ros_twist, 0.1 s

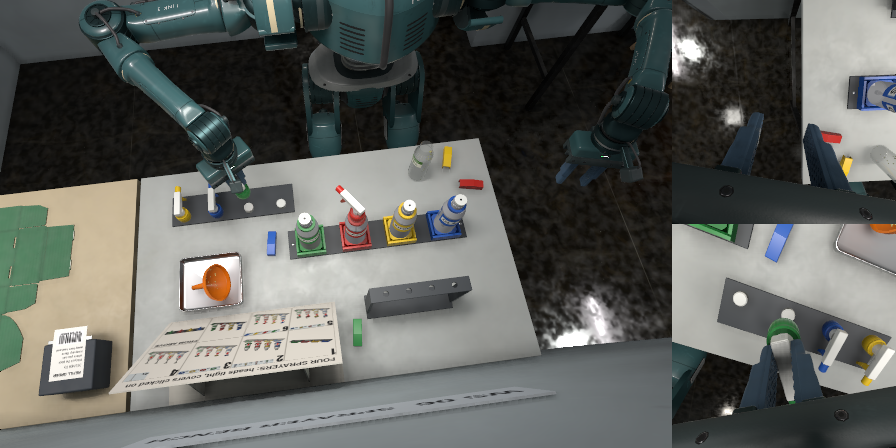R 311 -359 182, 0 0 -100, 54 -84 0, 15. L 434 374 254, 14 -4 -99, -26 -97 0, 40. Base. Camera 749 -167 1021, -34 3 -94, 13 99 -1

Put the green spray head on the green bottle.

right_twist: {linear: {x: 0.019, y: 0.024, z: 0.096}, angular: {x: 0.00, y: 0.00, z: 1.12}}
right_gripper: {position: 0.009}
left_twist: {linear: {x: 0.000, y: 0.000, z: 0.000}, angular: {x: 0.00, y: 0.00, z: 0.00}}
left_gripper: {position: 0.040}
cmd_vel: {linear: {x: 0.000, y: 0.000}, angular: {z: 0.00}}
